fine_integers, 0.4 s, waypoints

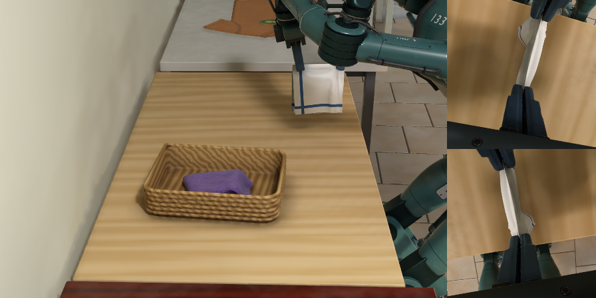R 324 -48 152, 21 -5 -98, 6 -100 7, 2. L 425 -44 151, -20 -8 -98, -6 100 -7, 2. Base. Camera 507 1676 758, 6 -90 -44, -100 -6 -2
32399,-4818,15206,30612,1084,3202,201,42548,-4353,15069,750,-29306,1091,193,0,0,0

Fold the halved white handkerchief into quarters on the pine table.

32429,-4556,14858,30528,1099,3176,0,42570,-4098,14731,736,-29290,1217,54,5,19,0
